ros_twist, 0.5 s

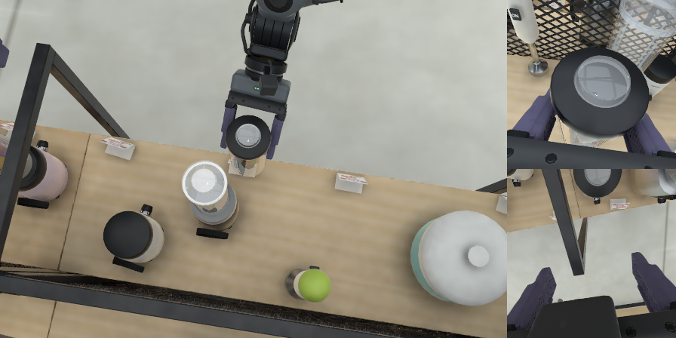R 532 -337 422, 0 0 -100, 0 -100 0, 94. L 560 78 245, 81 -8 -58, -9 -100 0, 71. Base. Camera 785 118 1069, -22 -3 -98, -15 99 1

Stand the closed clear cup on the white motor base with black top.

right_twist: {linear: {x: 0.000, y: 0.000, z: 0.000}, angular: {x: 0.00, y: 0.00, z: 0.00}}
right_gripper: {position: 0.094}
left_twist: {linear: {x: 0.018, y: -0.216, z: 0.076}, angular: {x: 0.01, y: 0.00, z: -0.15}}
left_gripper: {position: 0.061}
cmd_vel: {linear: {x: 0.000, y: 0.000}, angular: {z: 0.000}}
